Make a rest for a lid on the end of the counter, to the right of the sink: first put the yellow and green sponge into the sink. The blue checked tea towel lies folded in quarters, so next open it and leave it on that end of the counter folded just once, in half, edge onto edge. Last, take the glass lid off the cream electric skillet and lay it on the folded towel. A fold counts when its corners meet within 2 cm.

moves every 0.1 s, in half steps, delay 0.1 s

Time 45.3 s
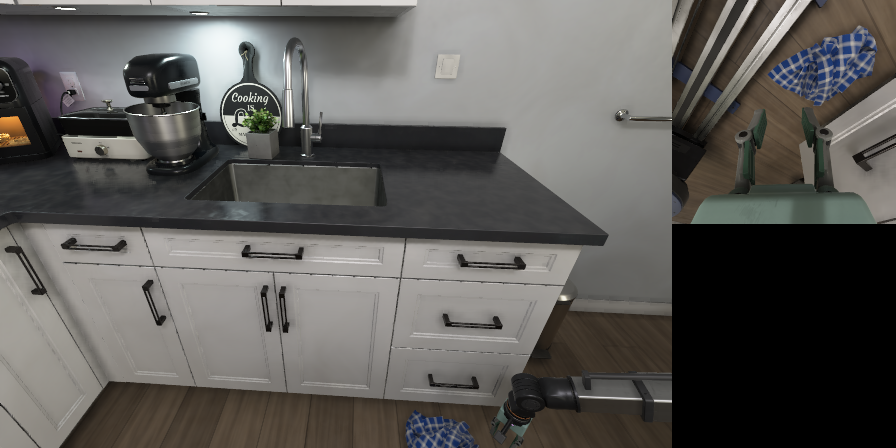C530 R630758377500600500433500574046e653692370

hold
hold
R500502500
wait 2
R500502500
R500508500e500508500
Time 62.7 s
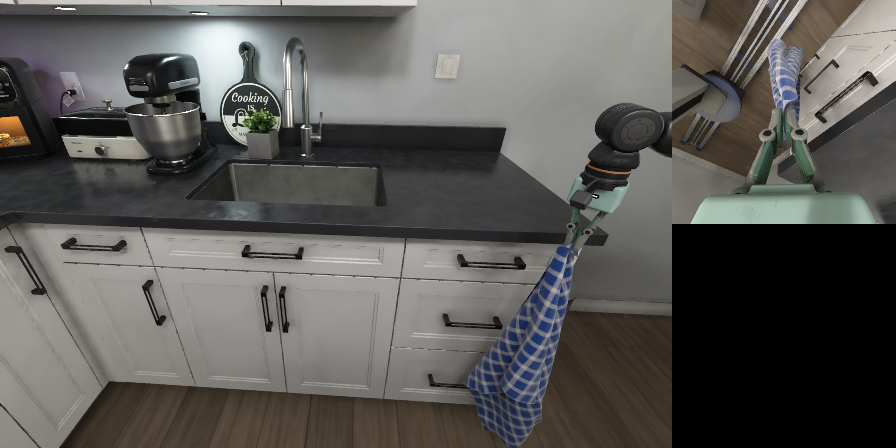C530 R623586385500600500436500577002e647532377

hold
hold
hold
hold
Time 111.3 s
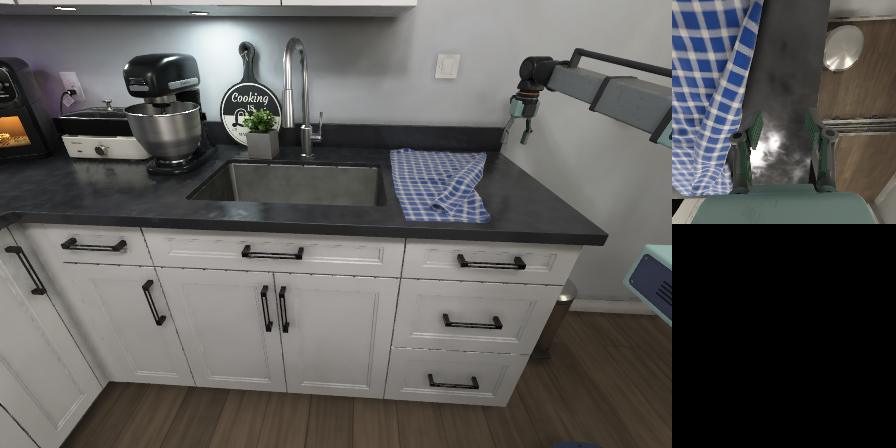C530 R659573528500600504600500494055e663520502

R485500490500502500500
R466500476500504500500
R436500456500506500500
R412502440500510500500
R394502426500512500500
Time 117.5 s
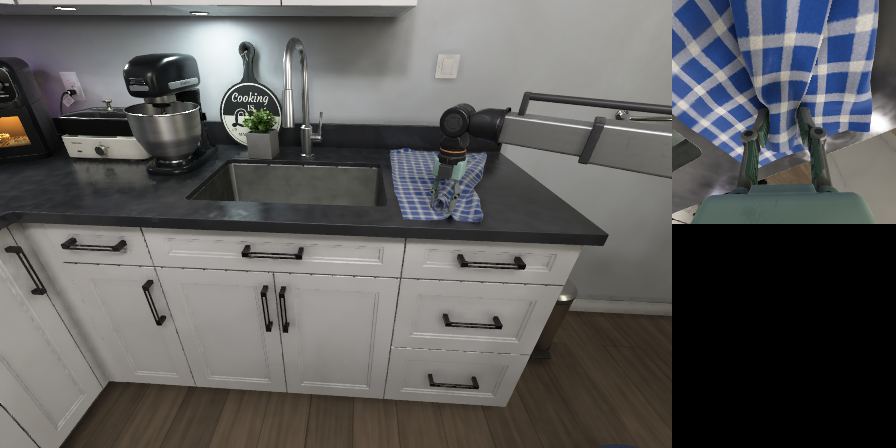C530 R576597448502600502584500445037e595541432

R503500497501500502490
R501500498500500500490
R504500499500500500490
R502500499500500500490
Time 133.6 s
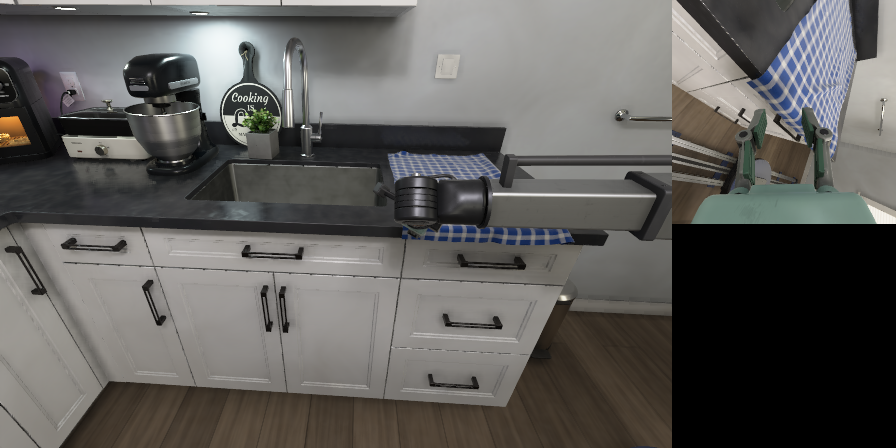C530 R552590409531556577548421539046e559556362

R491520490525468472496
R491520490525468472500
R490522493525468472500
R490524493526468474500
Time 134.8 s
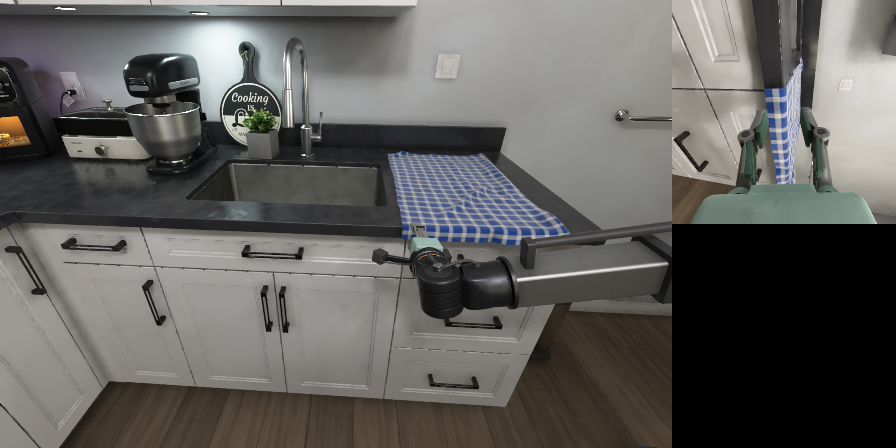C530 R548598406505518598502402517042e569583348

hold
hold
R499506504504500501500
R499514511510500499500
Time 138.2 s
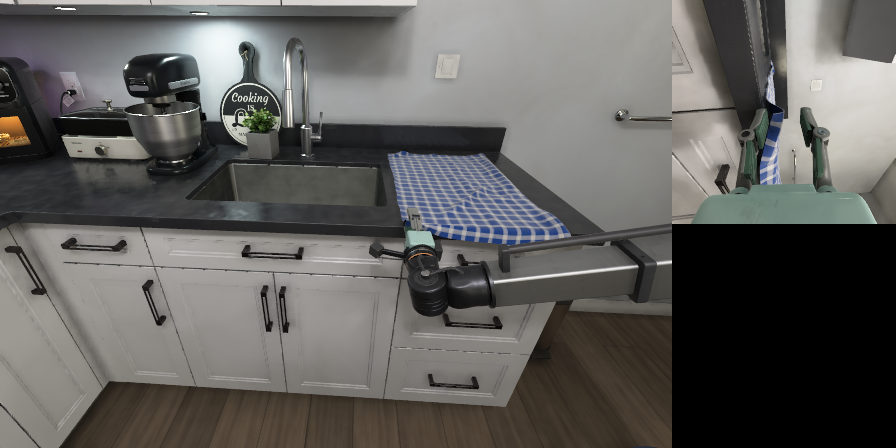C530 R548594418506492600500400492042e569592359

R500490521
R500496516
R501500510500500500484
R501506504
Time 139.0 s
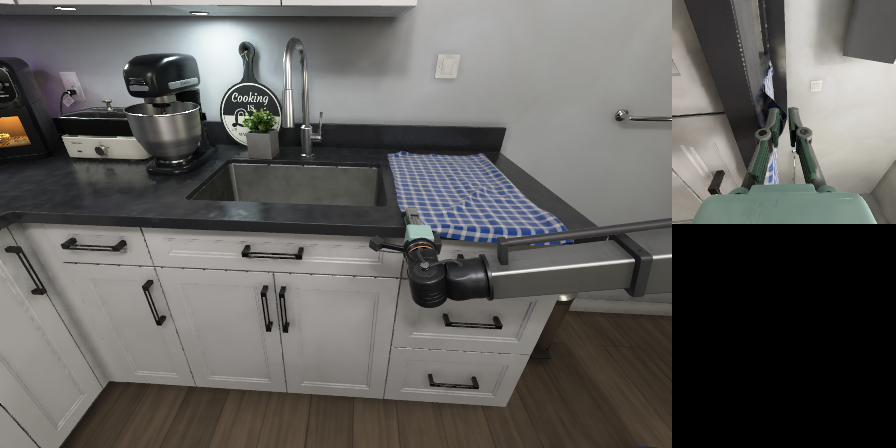C530 R548593422506492600500400492012e569592362

R499516504
hold
R501502502
R503486503
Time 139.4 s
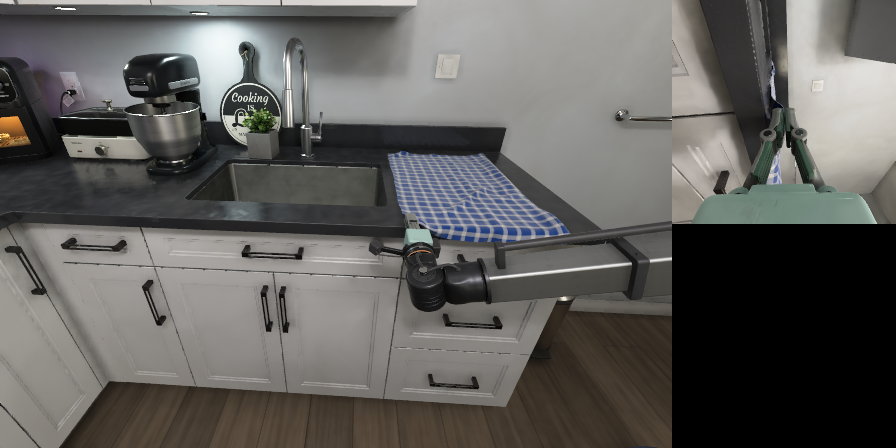C530 R548596422506492600500400492002e569594362

R504470507
R505460511
R505456511
R504468507
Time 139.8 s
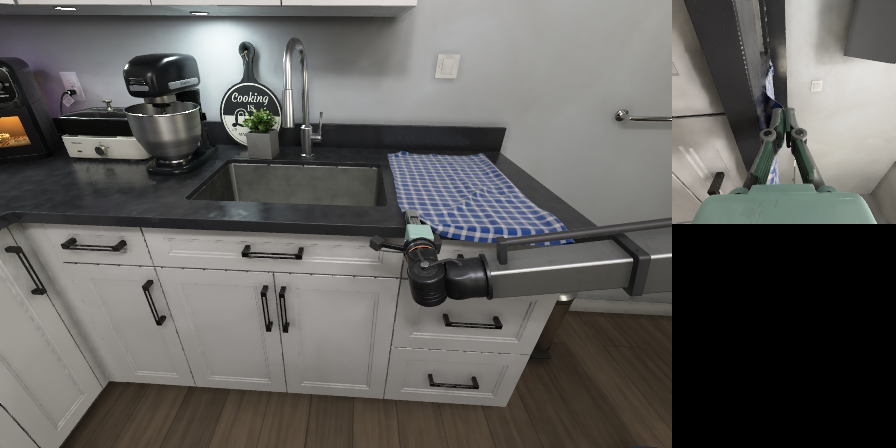C530 R549593423506492600500400492002e569591363

R503482503
R502494501502500499500
hold
hold
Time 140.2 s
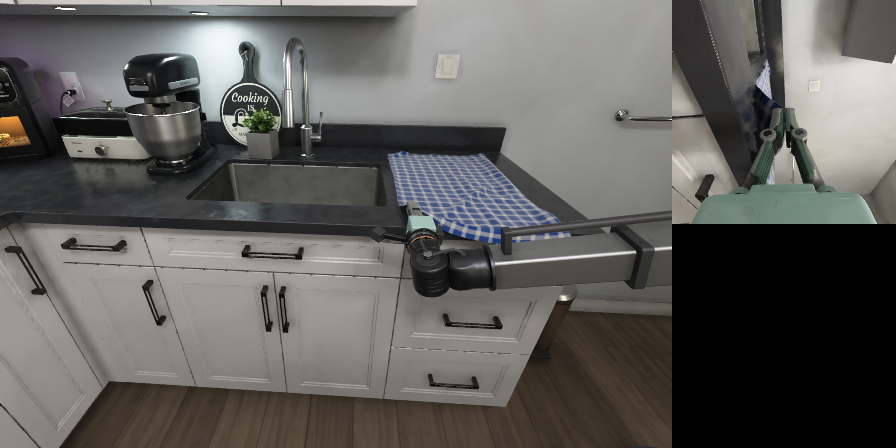C530 R549589424506492600500400492002e570587364

hold
hold
R504496501495500504500
R509490504488500510500
R517478508480500516500
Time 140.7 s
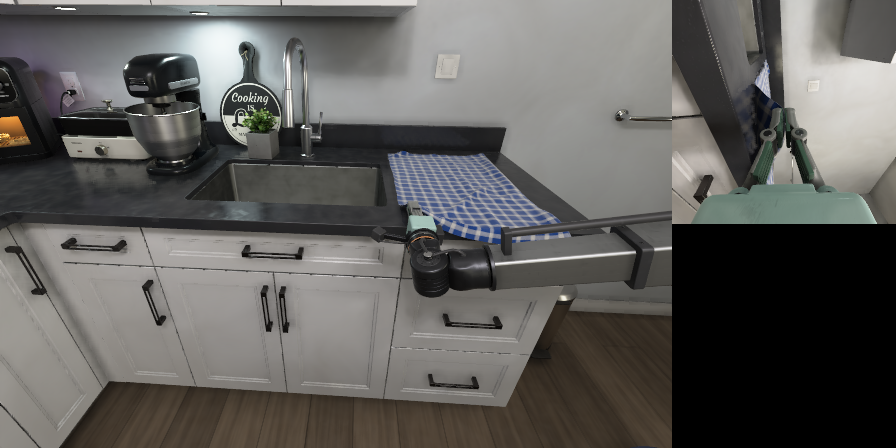C530 R549589424506492599500400492002e570587364

R524468510473500522500
R530460512466500528500
R535458515463500531500
R536458519463500531500
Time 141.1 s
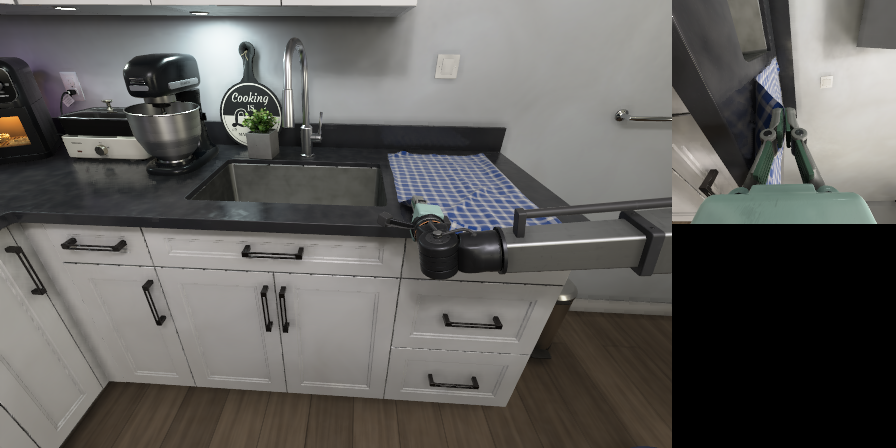C530 R553584426506505600510401505002e574577365

R536462523463500531500
R537466529463500531500
R539468537461500532500
R542470544461500532500
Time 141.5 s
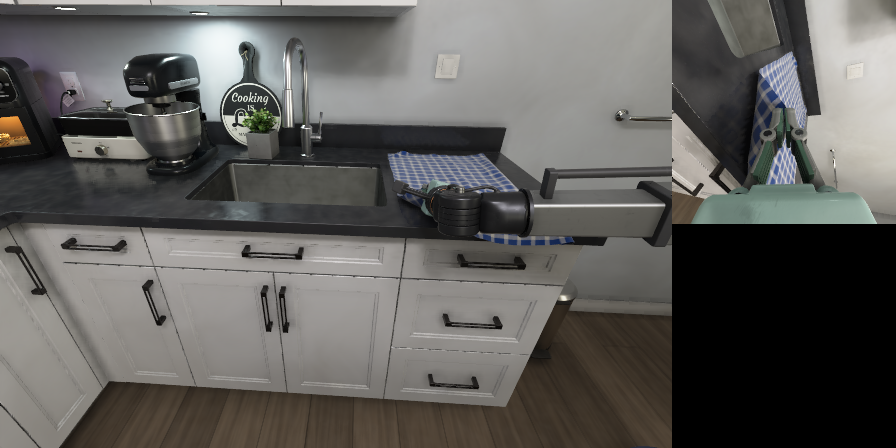C530 R559578429503527596527407525002e581560369

R540474547461500532500
R541476549463500531500
R541478549463500531500
R541482549463500531500
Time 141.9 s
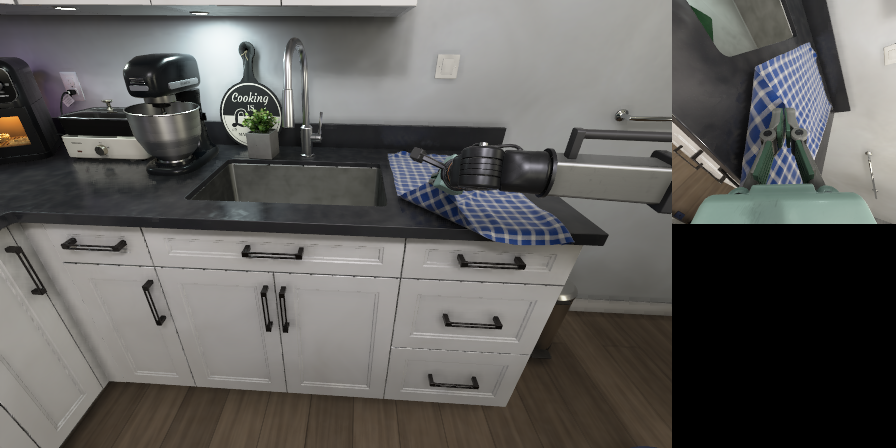C530 R565573436497547588543421543002e591547379

R541488551461498532500
R542500553461498532500
R544510554461500532500
R547516555463500531500
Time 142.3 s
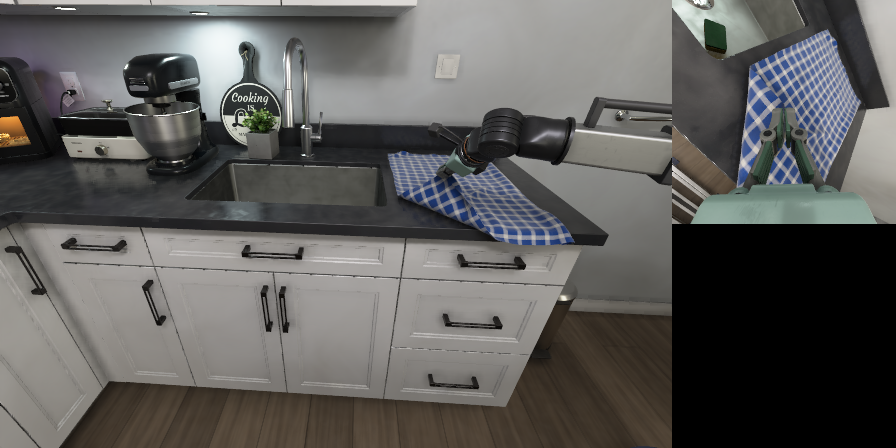C530 R572571444486563577555441559002e603537392

R547520555463500531500
R547524555463500531500
R544530554461500532500
R542540553461500532500
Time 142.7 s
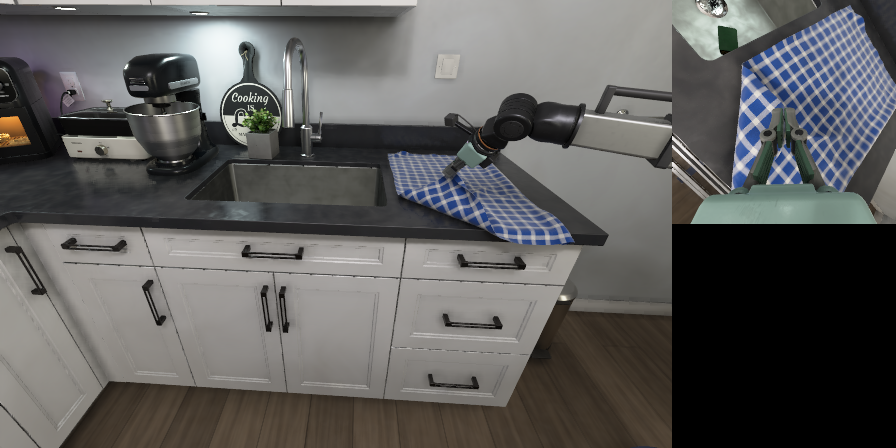C530 R580574453474574562564464569002e616534406

R541550549461500532500
R540558547463500531500
R538560545464500529500
R534556538472500525500
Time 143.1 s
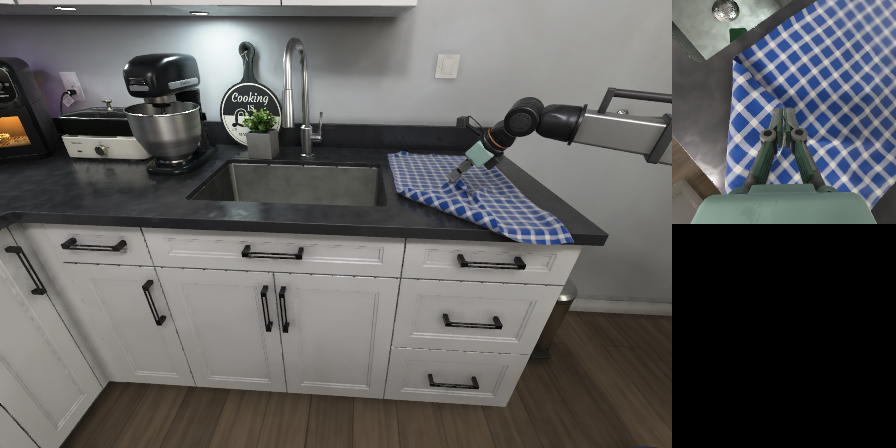C530 R586582462461580546568491573002e629538421

R528548532478500519515
R519528522
R515512515493500504533
R510500512
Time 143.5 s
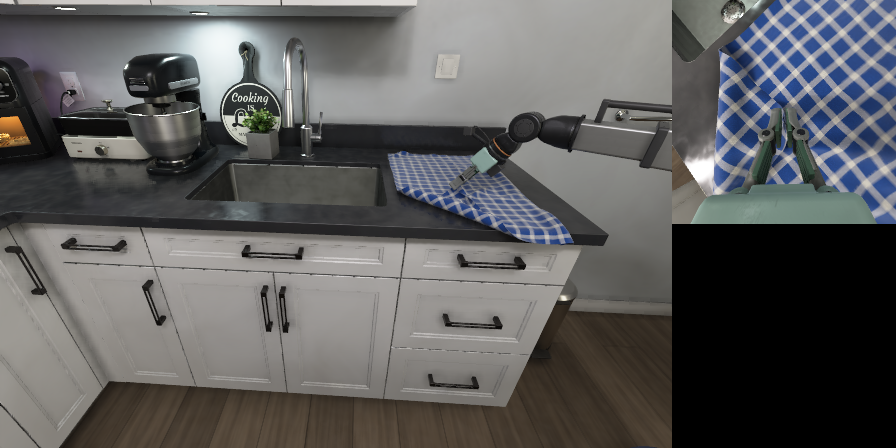C530 R591590467451580535567510573012e637544431

R509494510
R507482510
R509468510
R510448512
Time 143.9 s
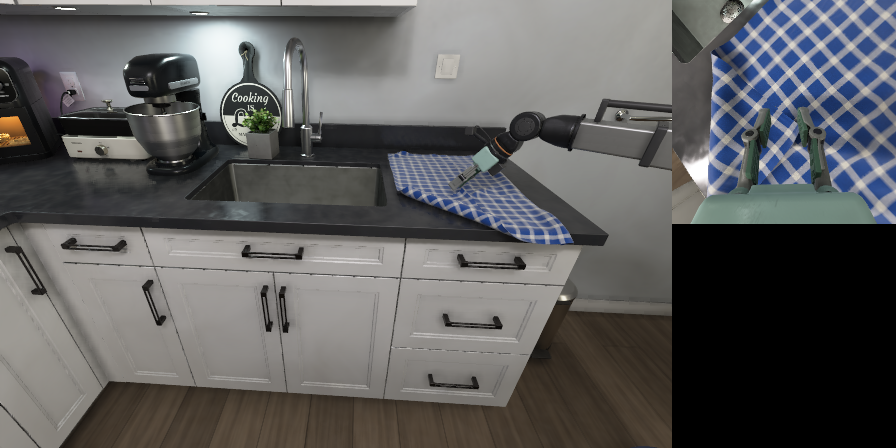C530 R593589469451580533567511573035e639544433

R513436515
R513434515
R510444514
R507464509
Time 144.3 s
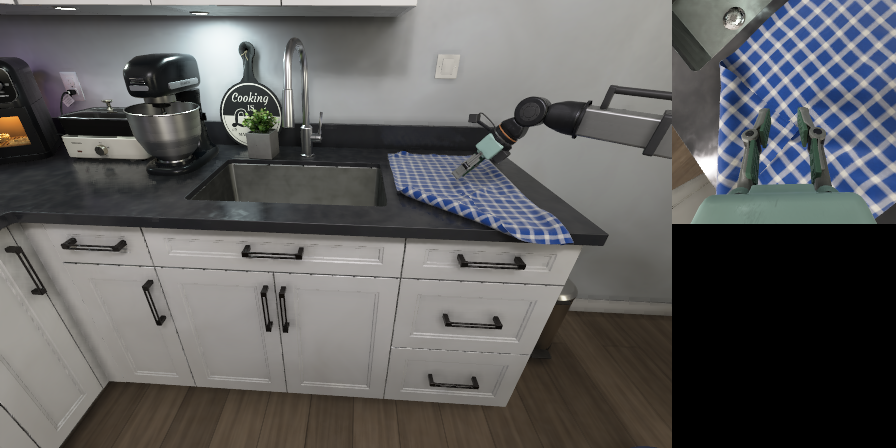C530 R595580471451580533567511573035e640536435

R504482505
hold
hold
hold
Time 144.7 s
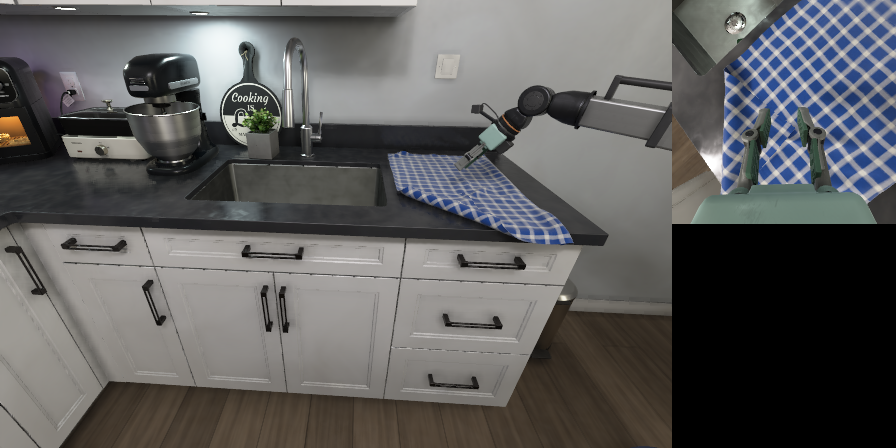C530 R595576472451580533567511573035e641532436

R504500486505500496500
R509502473510500491503
R519504449518498484500
R526504430526498476504
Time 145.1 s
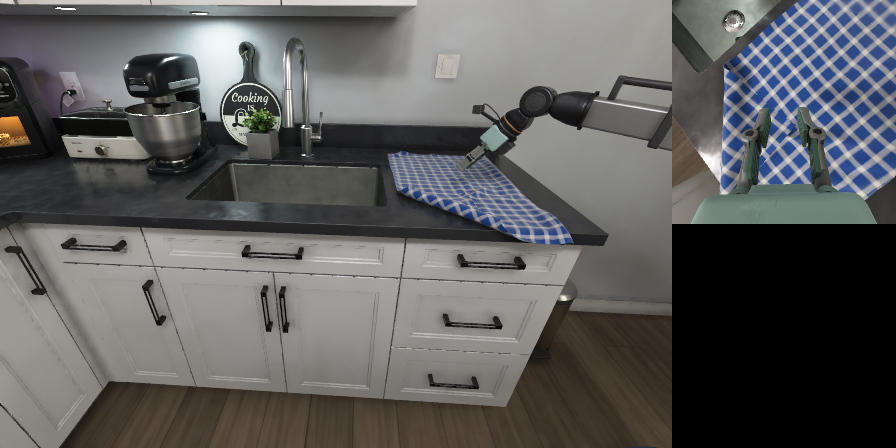C530 R596576470453581536568507573035e641532434

R532506416532498472500
R536506407535498469500
R537506404536498467500
R537506402536498467504
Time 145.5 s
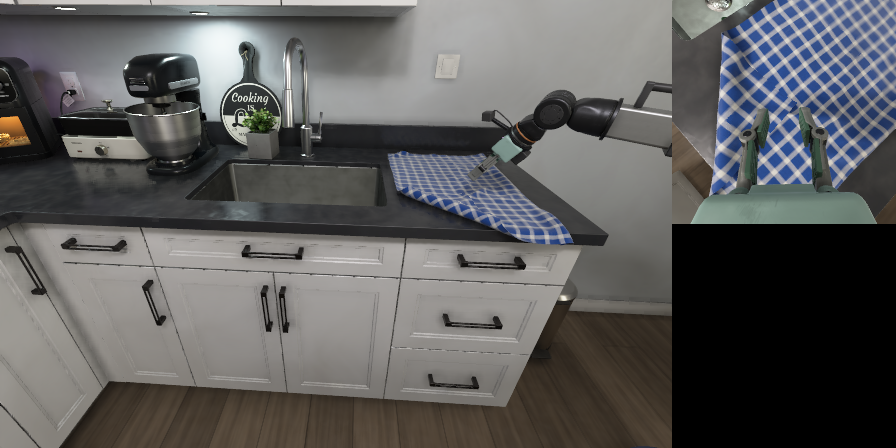C530 R601577457465580549566484573039e641533416

R535506403536498467500
R535506405536496467500
R537506404536496467500
R537506402536496467503
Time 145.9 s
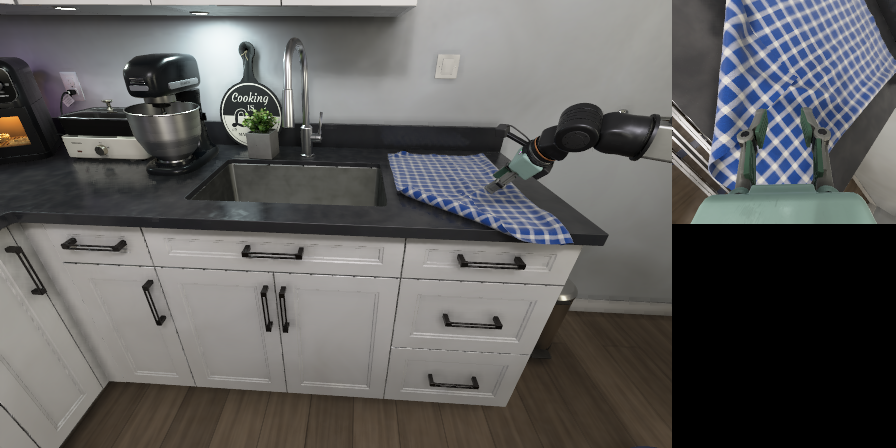C530 R607578441478573565559457568043e641537395

R537506402536498467500
R535506403536498467500
R535506405536498467500
R536508407536498467504
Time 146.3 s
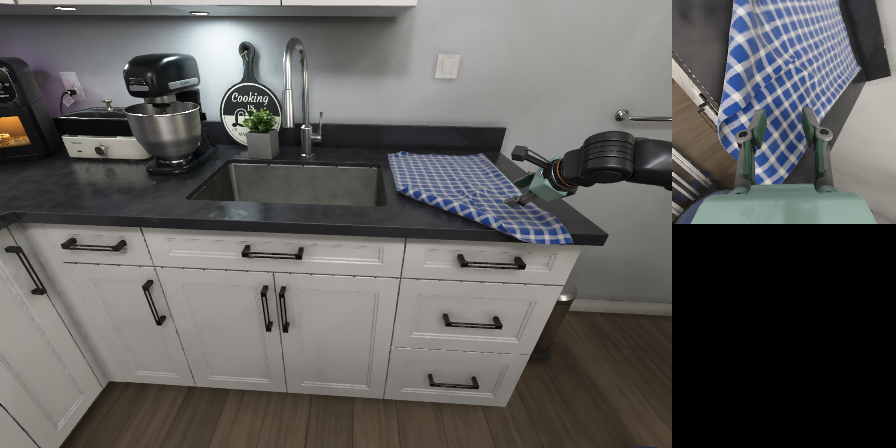C530 R613579425490561578548434558046e642543374

R540516414536498467500
R543526425536498467500
R547538439536498467500
R550550450536498467500
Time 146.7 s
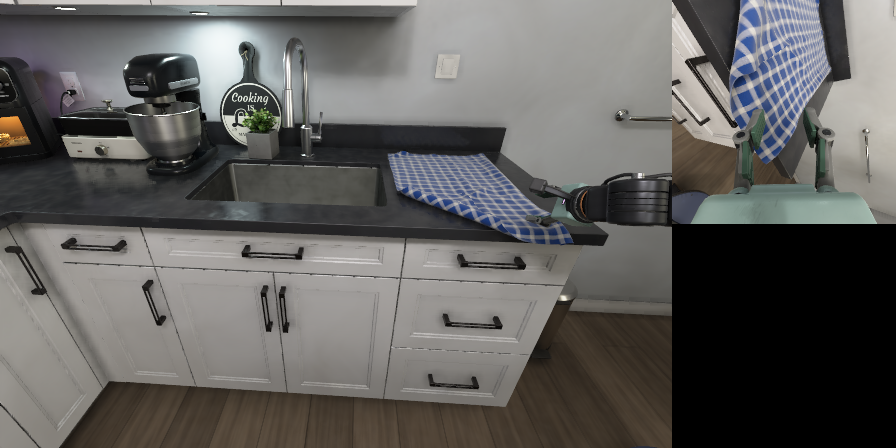C530 R619582411499545589533416543050e644552357

R554562464534498467500
R557572474534498467500
R559576479534498467500
R556574484533498470500
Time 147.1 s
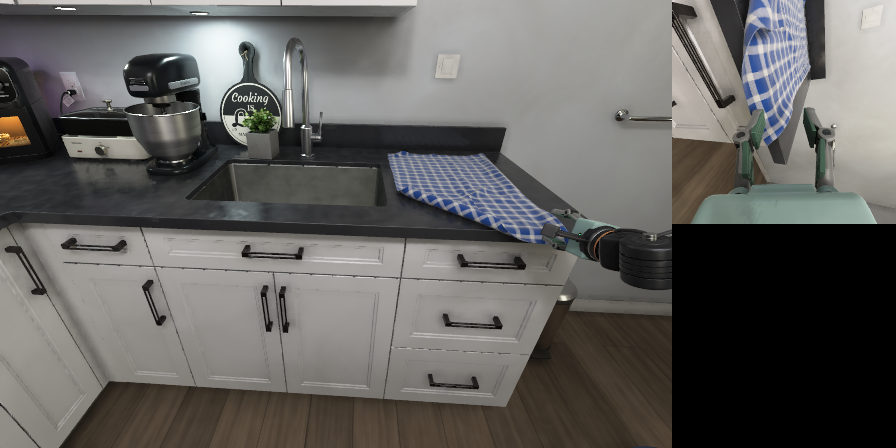C530 R628592405504526597516404525050e649568348

R546562487526498476500
R535546490520498482500
R519528495511500488500
hold
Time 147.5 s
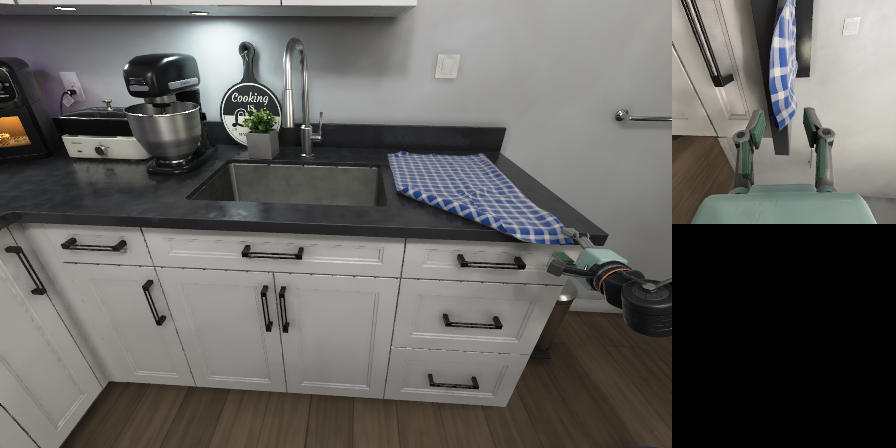C530 R636601403505510599502400510050e655584344

hold
hold
hold
R496492499492500500500
R488482501485500500500
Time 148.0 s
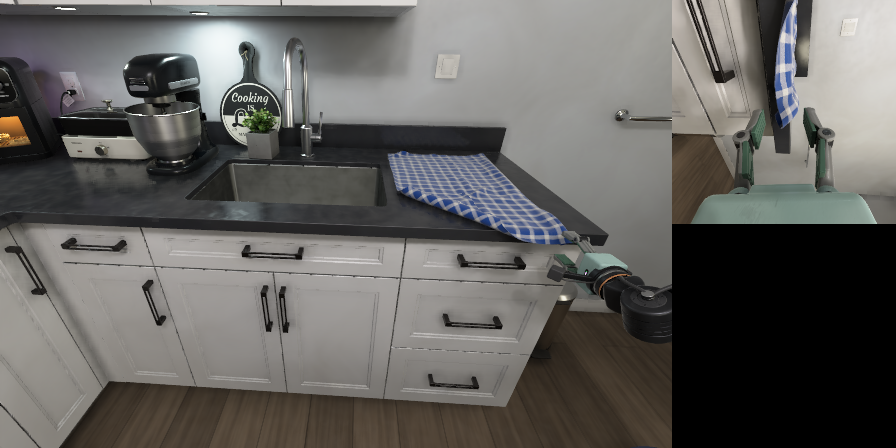C530 R636602403505509599501400509050e655587344

R478466502473500501500
R468454503463500502500
R462446505455500502500
R460442507453500503500
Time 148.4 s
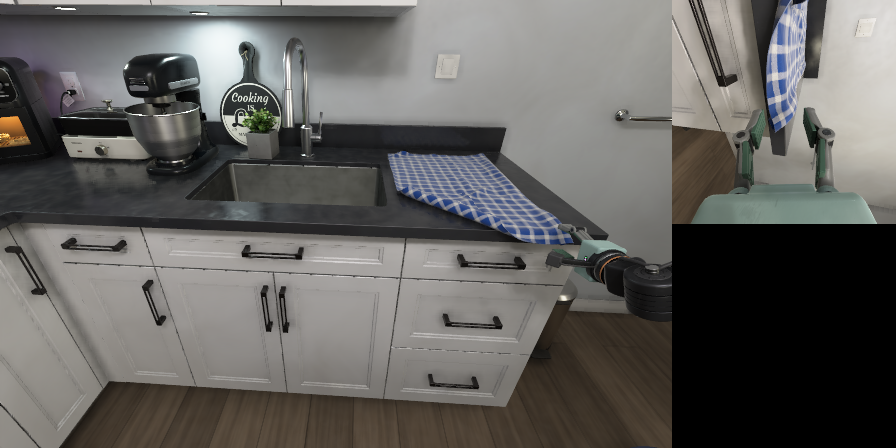C530 R632597403506524597501403524050e653578345

R463448515451500503500
R470454525451498503504
R478466541451498503500
R487476556451498503507
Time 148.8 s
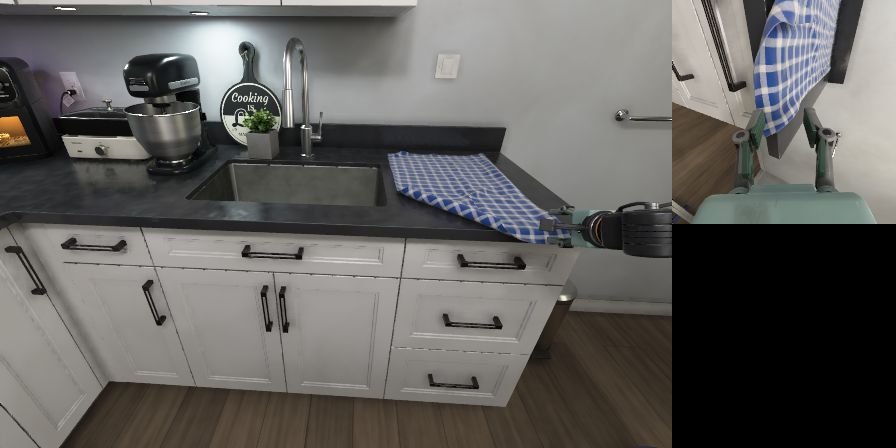C530 R627589406505550587503413550054e648559351

R494486566451500503500
R495490572451500503504
R498492575451500501500
R499492577449500502503
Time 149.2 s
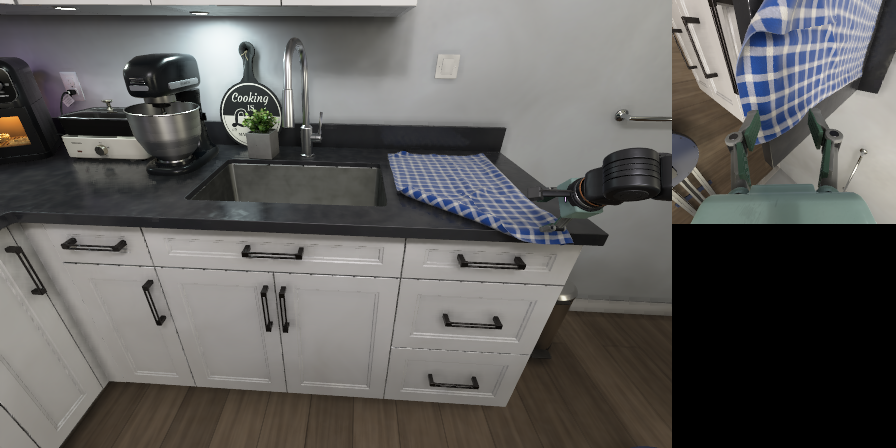C530 R625586416504572570504430572061e647546366

R501492577449500504500
R501492577449500504503
R501492577451500503500
R499490577451500501503
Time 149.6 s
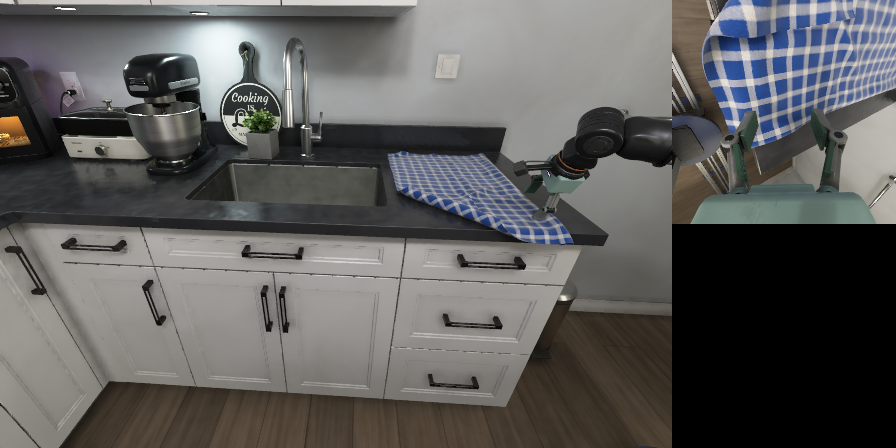C530 R626585429502589546505454588068e646537387

R499492577451500501500
R500492575451500503504
R500494575449500504500
R501496579451500503500
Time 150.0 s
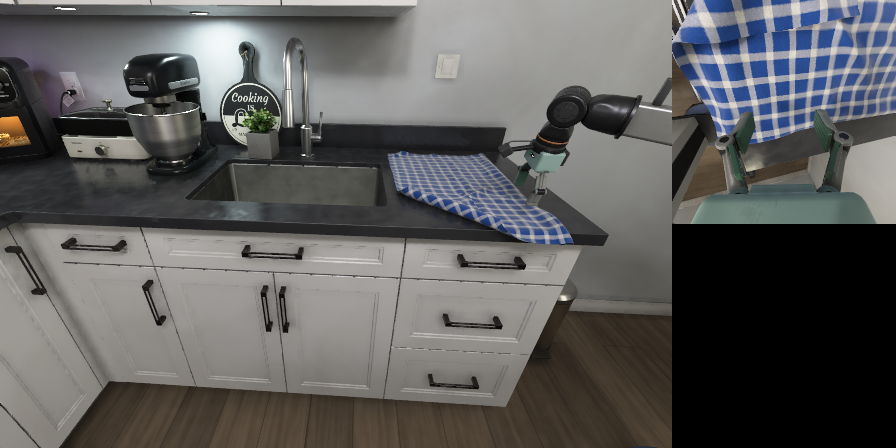C530 R626584441501598520506480598075e644531411

R502500597463500502500
R506506617
R509514635492500500500
R509520643
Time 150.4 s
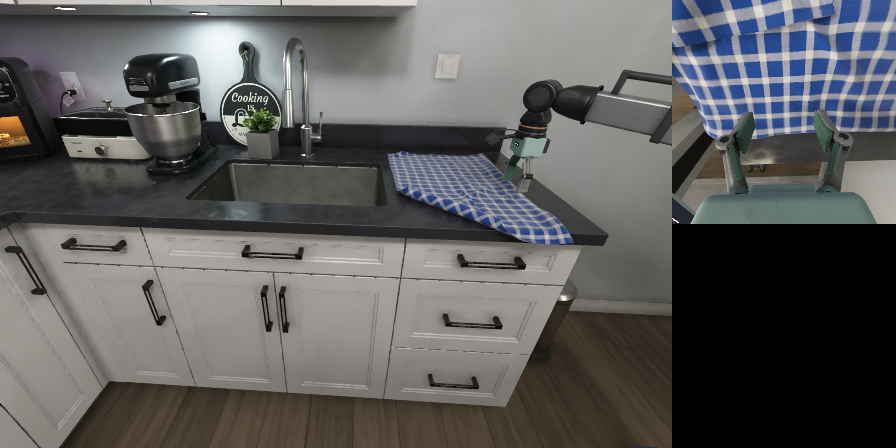C530 R626584457500600501506499600075e644529436

R508524647
R510524647
R510526647
R511528640
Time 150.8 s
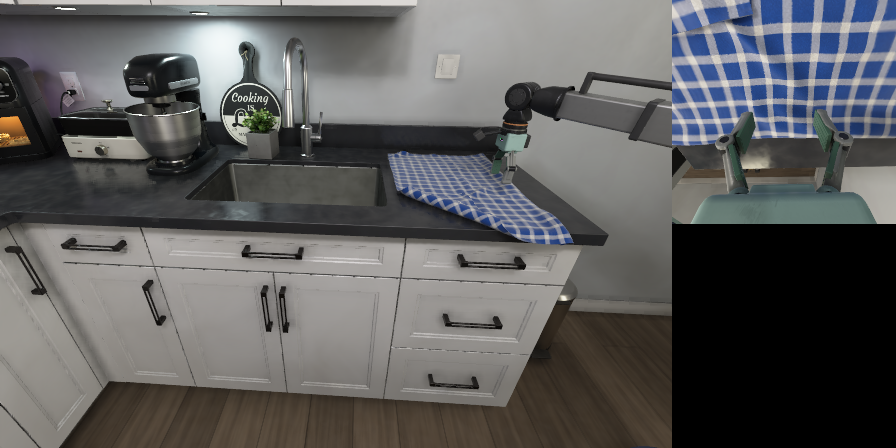C530 R628587481500600500505500600075e643532459

R507542614
R506554579
R503556541
R501548518
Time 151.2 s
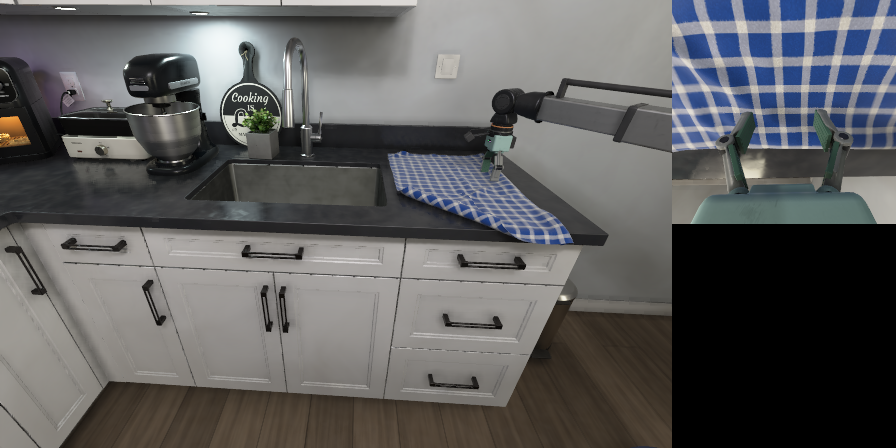C530 R629594499500600500505500600075e643537477

R501530504
R498514501
R485504500
R471504502
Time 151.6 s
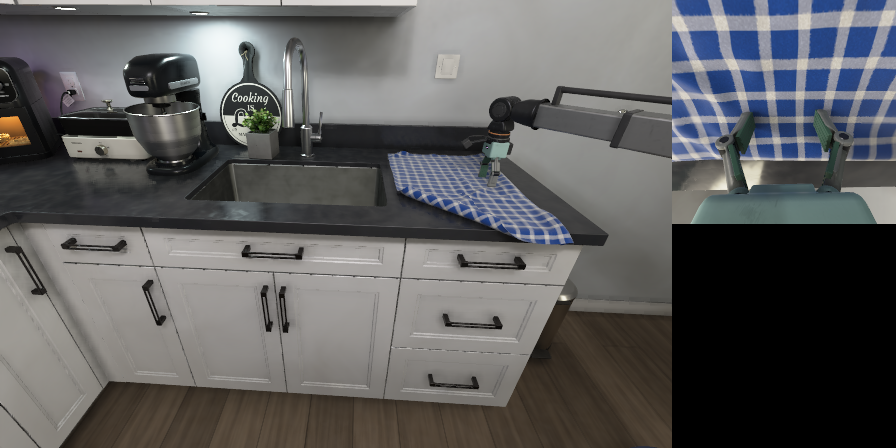C530 R629599500500600500506500600075e643542479

R455504502
R447504503
R442504502
R440504502
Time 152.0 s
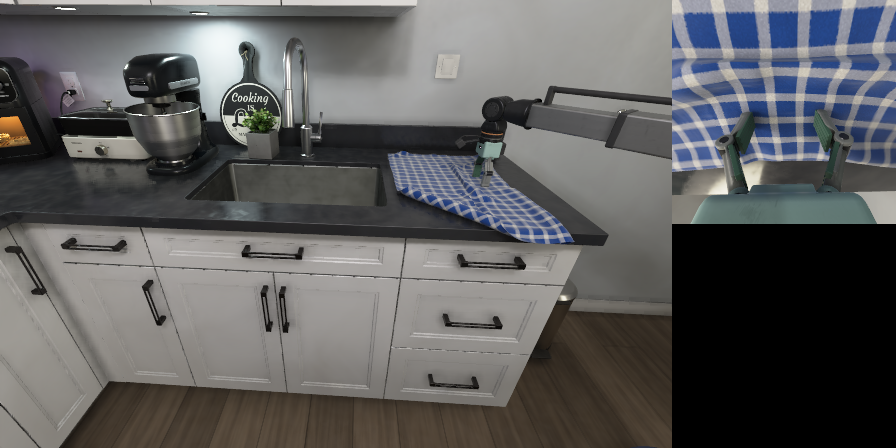C530 R623599500500600500505500600075e639542480

R438504503
R440504502
R443504504
R449504502
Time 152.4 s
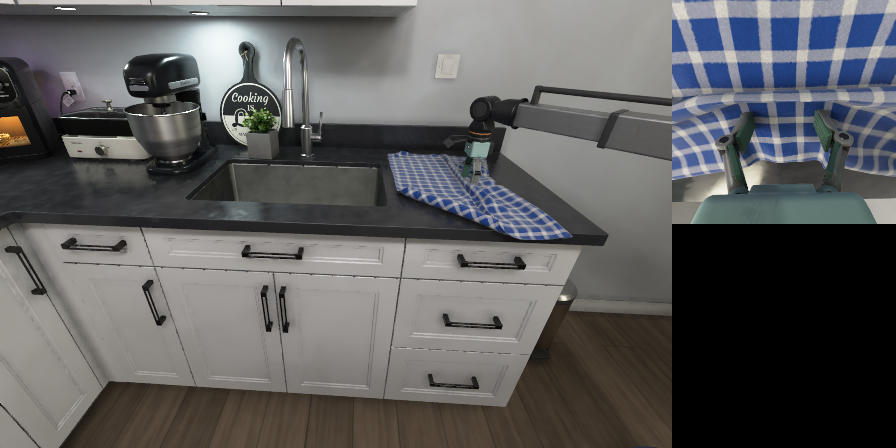C530 R614599501500600500505500600075e630542481

R463504502
hold
hold
hold
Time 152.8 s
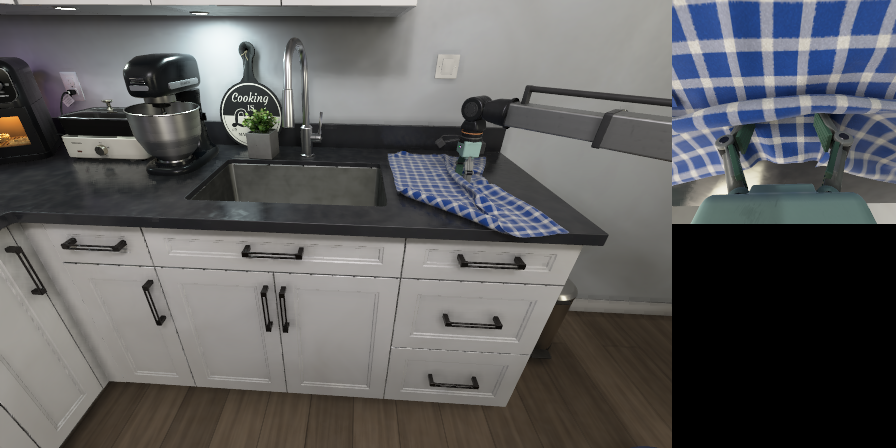C530 R608599501500600500505500600075e624542482

R498504499
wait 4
R498504499500506500500
R498502501500514500500
R500500500500526500500
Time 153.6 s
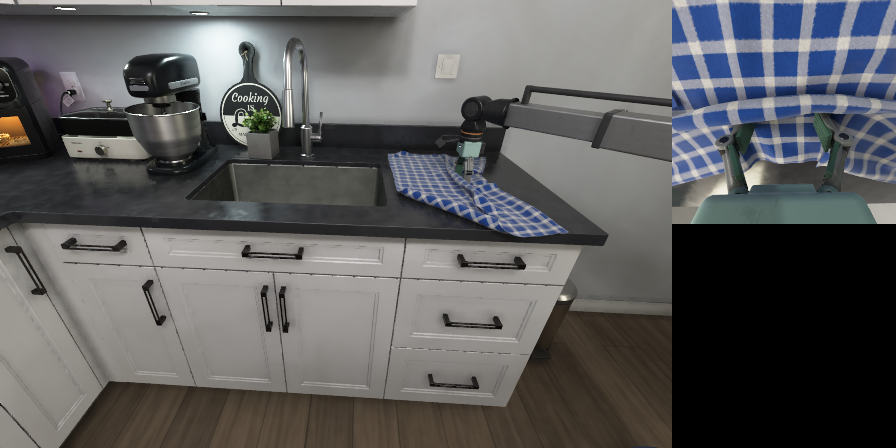C530 R608599501500600500506500600075e624542482

R502496499500536500500
R502494499500542500500
R502490499501546502500
R502490499501548502500
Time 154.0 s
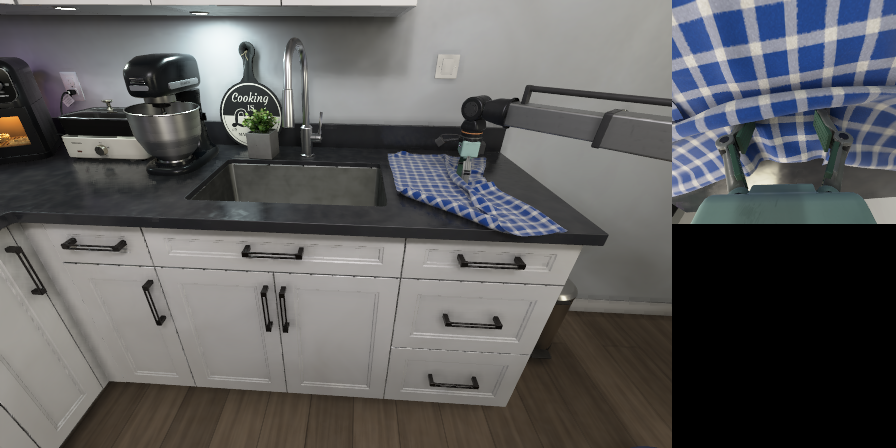C530 R608599501500600500523500597075e624542481

R502490499501550502500
R502490499502550499500
R502490499502550499500
R502490499502548499500
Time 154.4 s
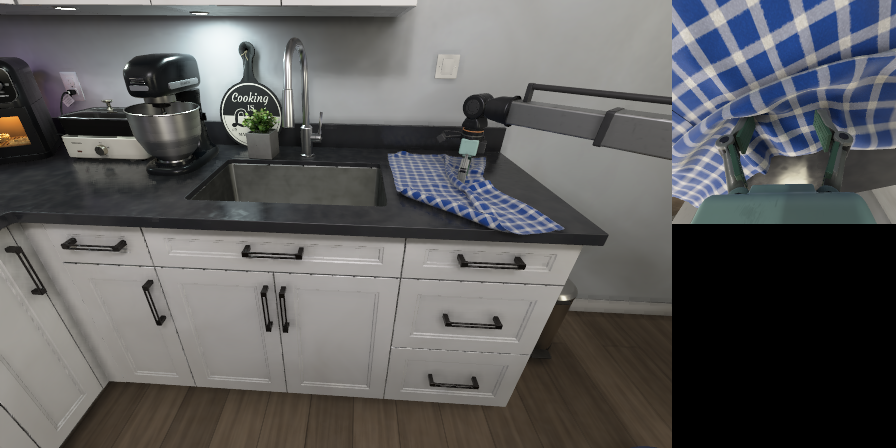C530 R609597501499600501548500588075e625541481

R502490499501548502500
R502490499501548502500
R502490499501548502500
R504492499500548500500
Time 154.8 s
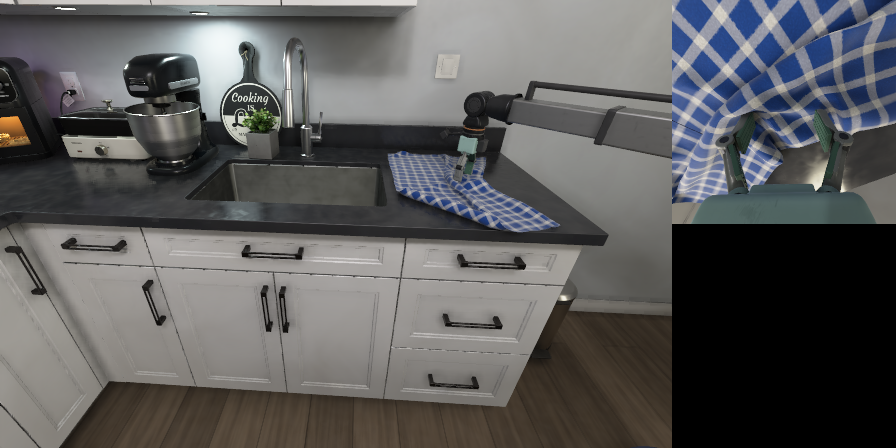C530 R609595501499600502570499571075e625539480

R504492501500550500500
R504492501500550500500
R502492501502550501500
R502492499502548501500
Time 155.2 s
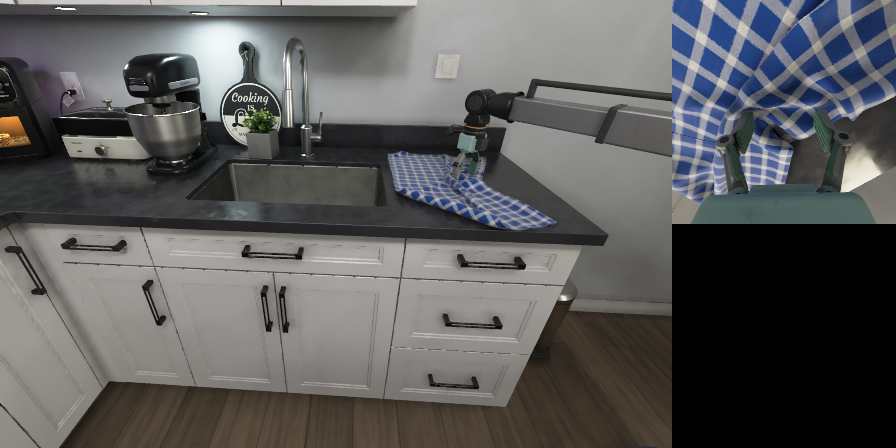C530 R609594501499600502587500549075e626538480

R502492499502548501489
R504490499500548500500
R506488500500548500471
R506486500500548500500
